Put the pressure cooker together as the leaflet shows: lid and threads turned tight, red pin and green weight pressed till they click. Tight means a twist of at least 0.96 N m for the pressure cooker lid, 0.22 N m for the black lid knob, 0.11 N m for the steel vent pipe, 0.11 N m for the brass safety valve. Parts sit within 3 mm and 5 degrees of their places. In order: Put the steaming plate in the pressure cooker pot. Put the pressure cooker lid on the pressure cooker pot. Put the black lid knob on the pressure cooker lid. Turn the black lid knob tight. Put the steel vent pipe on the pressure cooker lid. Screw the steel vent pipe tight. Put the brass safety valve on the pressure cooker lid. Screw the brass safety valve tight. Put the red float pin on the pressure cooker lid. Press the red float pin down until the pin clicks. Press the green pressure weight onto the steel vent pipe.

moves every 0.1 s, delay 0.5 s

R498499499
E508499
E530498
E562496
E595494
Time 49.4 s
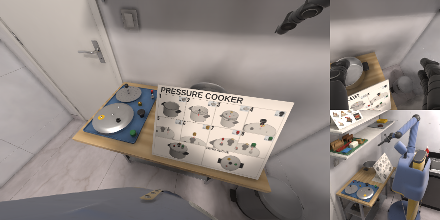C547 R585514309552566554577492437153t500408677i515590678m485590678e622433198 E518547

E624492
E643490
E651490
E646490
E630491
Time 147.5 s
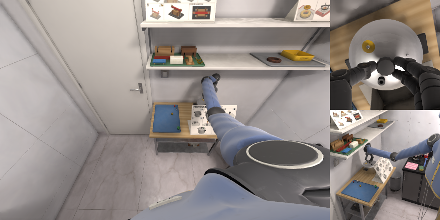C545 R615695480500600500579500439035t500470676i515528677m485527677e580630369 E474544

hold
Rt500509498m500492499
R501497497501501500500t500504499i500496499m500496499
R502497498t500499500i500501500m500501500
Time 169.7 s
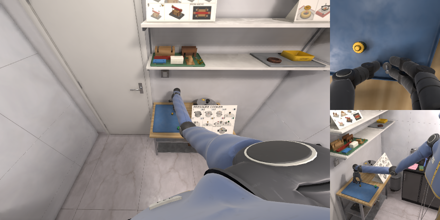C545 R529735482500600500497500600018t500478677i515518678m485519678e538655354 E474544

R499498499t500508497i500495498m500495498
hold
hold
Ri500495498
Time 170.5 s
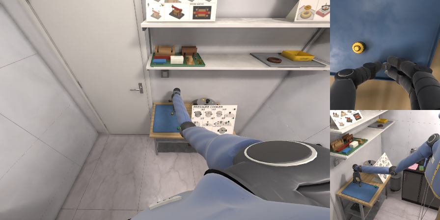C545 R529735482501600500497500600011t500482676i515514678m485516678e538655353 E474544

R504460499500499500500
R515461503502498500500
R527468506505497500500
R539474509507496500500
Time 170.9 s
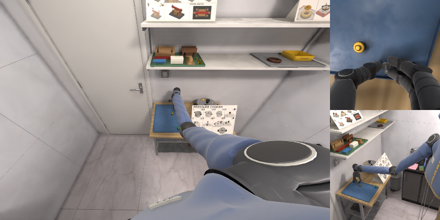C545 R529732482501600500497500600011t500482676i515514678m485516678e538656352 E474544

R544478511508494500500
R548479512508494499500
R548479511508494499500
R548479511507495499500
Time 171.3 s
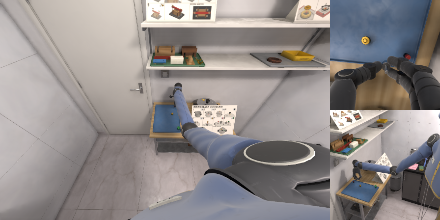C545 R536717484501600504494496600011t500482676i515514678m485516678e543657352 E474544

R548480511506495499500
R547479512506494498500
R547479512505494498500
R548479512503495498500
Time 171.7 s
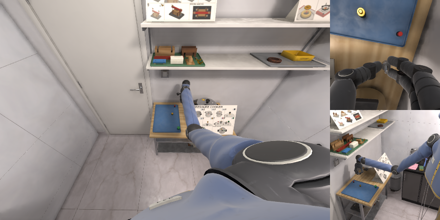C545 R555709489500599515486485598011t500482676i515514678m485516678e550658350 E474544

R548479512501495499500
R548478511500494498500
R548478510498493498500
R548480505496493498500
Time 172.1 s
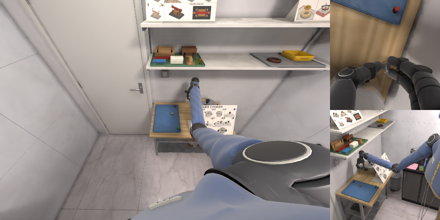C545 R575701495500597523478478595011t500482676i515514678m485516678e557656353 E474544

R550481499494493499500
R549485489493494499500
R546487480494495499500
R539492470494495499500
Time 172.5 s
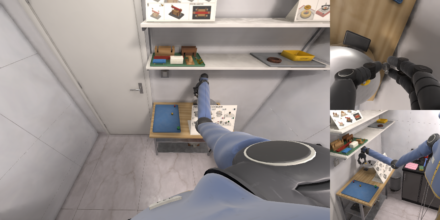C545 R595694501500598522469479593011t500482676i515514678m485516678e567647360 E474544

R533495465493495499500
R526498466493496500500
R521499471493497500500
R516499476494497500500
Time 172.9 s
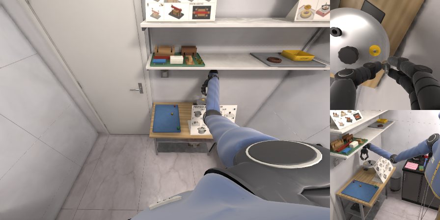C545 R616688497500599513460488591011t500482676i515514678m485516678e578638364 E474544

R512499482496497500500
R506498490
R501497495498500499500
hold
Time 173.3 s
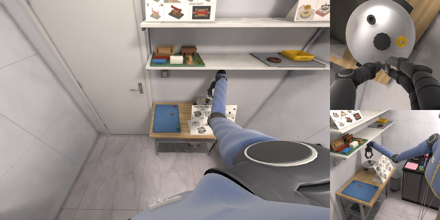C545 R628687484499600504455496589011t500482676i515514678m485516678e584641360 E474544

hold
hold
hold
Rt500506498m500494498
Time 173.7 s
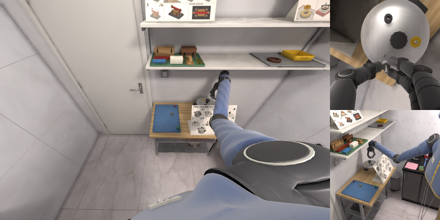C545 R631687479500600500452500588011t500482676i515514678m485516678e586642359 E474544

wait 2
R497506497501500500500
R495513495
R494517495
R497514496
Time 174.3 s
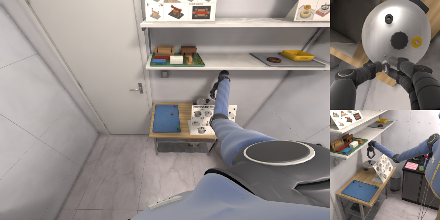C545 R631688479500600499452501588011t500482676i515514678m485516678e586641359 E474544

R498511497
R499507498
hold
hold
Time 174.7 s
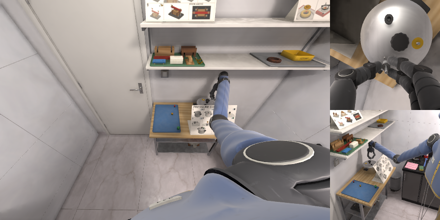C545 R630692479500600500452500588011t500482677i515514678m485516678e585644357 E474544

hold
R500499498
R500501499
R500502499
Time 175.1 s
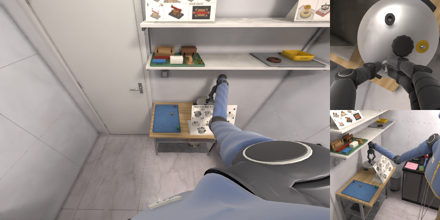C545 R630697478500600500452500588011t500482677i515514678m485516678e585645356 E474544

R499502499
R499502498
R499503498
R499503499
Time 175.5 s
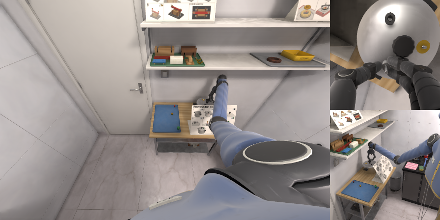C545 R630697478500600500452500588011t500482677i515514678m485516678e585645356 E474544

R499497499
hold
hold
hold
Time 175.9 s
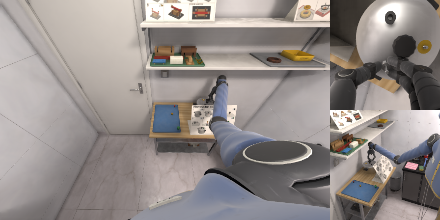C545 R630699478500600500453500588011t500482677i515514678m485515678e585645356 E474544

hold
hold
R499496499501501500500
R499497499501505500500t500509497
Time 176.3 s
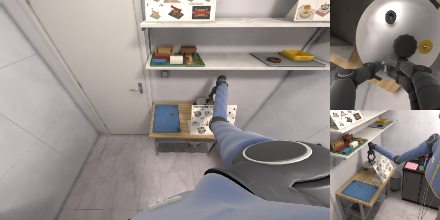C545 R630699478500600500452500588011t500481677i515513677m485515677e585645356 E474544

R499498499500511500500m500495498
R498499499500521500500
R498500499500530501500
R499500499500533501500
R499500499500534500500
R499499499500534500500
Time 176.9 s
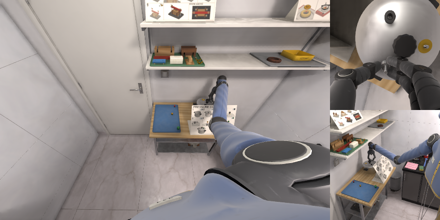C545 R630699478500600501457499590010t500481677i515512677m485515677e585646356 E474544

R499499499500534500500
R499499499500534500500
R499499499500534500500
R499499499500534500500
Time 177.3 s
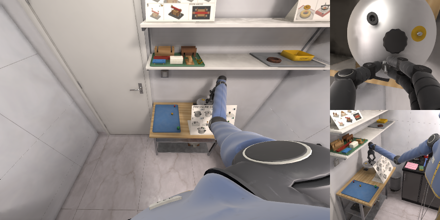C545 R630699478499600500497500600010t500481677i515512677m485515677e585645356 E474544

R499498499500534500500
R499498499500533500500
R499498499500522500500
R499498499500509500500
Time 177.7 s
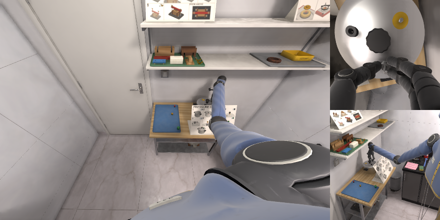C545 R630699479500600501545500589010t500481677i515512677m485515677e585644357 E474544

hold
hold
R499498497500502500500t500505498i500499499m500497499
R499498497500501500500t500501500i500499500m500499500
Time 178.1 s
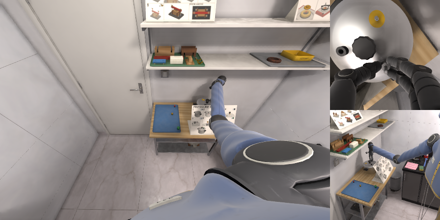C545 R630699479500600501580500560010t500481677i515512677m485515677e585643358 E474544

R499498497500484500500t500498500i500501500m500501500
R500498496500464499500t500497500i500502500m500502500
R500498496500452499500t500496500i500503500m500504500
R500498497500447500500
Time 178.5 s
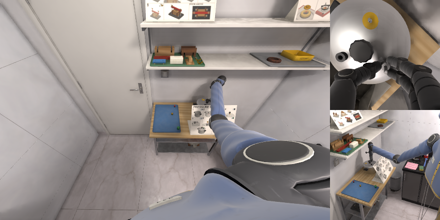C545 R630699479500600501582500557010t500481677i515512677m485515677e585643359 E474544

R500498498500445500500
R501498498501446500500t500506499i500501500m500497500
R501498498501450500500t500504499i500499500m500499500
R501498499500458500500t500506498i500496499m500497499
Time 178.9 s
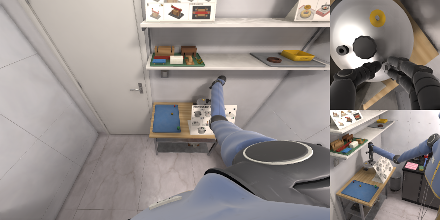C545 R630699478500600500560500580015t500479677i515516678m485517677e585645356 E474544

R501498499500471500500t500507497i500494498m500496498
hold
R499497498501515500500i500495498m500496499
R498497498500539500500t500503499i500497499m500498500
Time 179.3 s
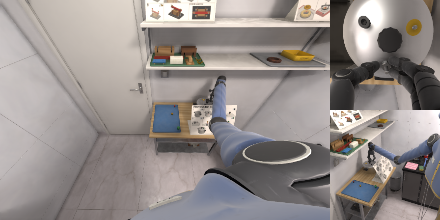C545 R630699478500600500486500599016t500479677i515517678m485518678e585646355 E474544

R498497498500551501500i500497499
R498497499500556501500t500504498i500497499m500497499
R498498499500558500500t500505498i500496499m500496499
R499497499500556500500m500495499
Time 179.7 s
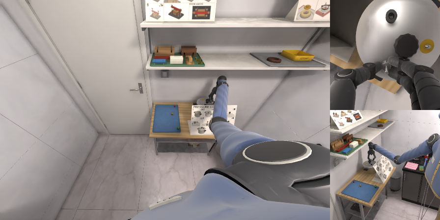C545 R630700478500600500455500590012t500482676i515516677m485517677e585646355 E474544

R499497499500548500500
R499497499500538500500t500504499i500497499m500497499
R499497498500523500500t500501500i500499500m500499500
R499498498500508500500t500499500i500501500m500501500
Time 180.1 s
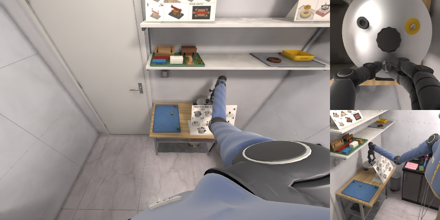C545 R630699478499600501528500596011t500482675i515515677m485517677e585646356 E474544

R500498498500485500500t500498500i500502500m500503500
R500498497500465499500
R500498497500452499500
R500498498500446499500
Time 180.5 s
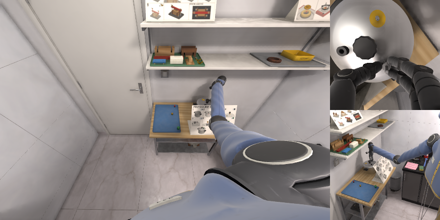C545 R629699478500600501581500559011t500482676i515514677m485516678e585644357 E474544

R501497498500444500500t500501500
R501498498500445500500t500502501i500498501m500497501
R501498498501451500500t500503501m500496501
R501498498501458500500i500501500m500496500
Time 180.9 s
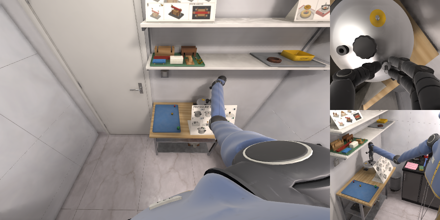C545 R630699478500600501561500579016t500480676i515517678m485519678e585645356 E474544

R501498499500472500500t500501499i500498499m500500499
R500498499500489500500t500504498i500496498m500498498
R499498498500515500500t500506496i500493497m500498498
R498497498500538500500t500506497i500494498
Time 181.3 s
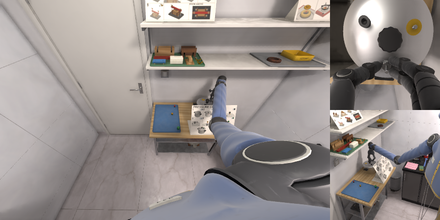C545 R630699478500600500485500599015t500481676i515517678m485519678e585646355 E474544

R498497498500551501500t500506498m500497499
R498497498501556501500t500506498i500495499m500496499
R498497499500557500500
R498497499500556500500t500506498
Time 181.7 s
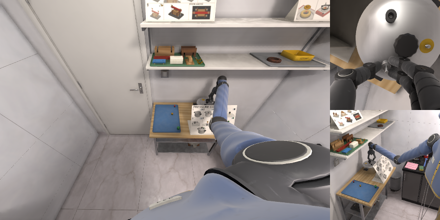C545 R630700478500600500456500590012t500482676i515516678m485517677e585646356 E474544

R499497499500548500500
R499497499500538500500
R499497499499522500500
hold
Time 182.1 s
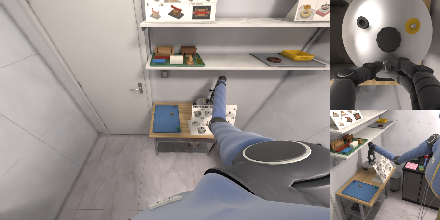C545 R630700478499600501529499596011t500483676i515515678m485517677e585646356 E474544

Rt500505498i500496498m500497499
Rt500504499i500497499m500498500
R500497498t500503499
R500497498501502500500t500501500i500499500m500499500
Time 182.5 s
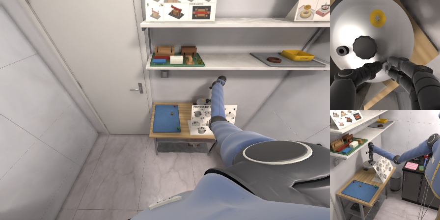C545 R629700478500600501580500560011t500483676i515515678m485517677e585644357 E474544

R500497498501501500500t500499500i500501500m500501500
R500497497500484499500t500498500i500502500m500502500
R501497497500465499500t500498500i500503500m500503500
R501498497500453500500
R501498497500448500500m500501499
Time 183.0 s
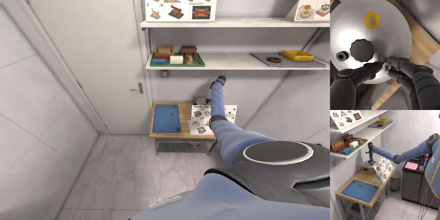C545 R629699478500600500582500557012t500482676i515515678m485517678e585644357 E474544

R501498498500445499500
R501498498501446499500t500504500m500496500
R501498498501451500500i500499500m500497501
R501498498500457500500
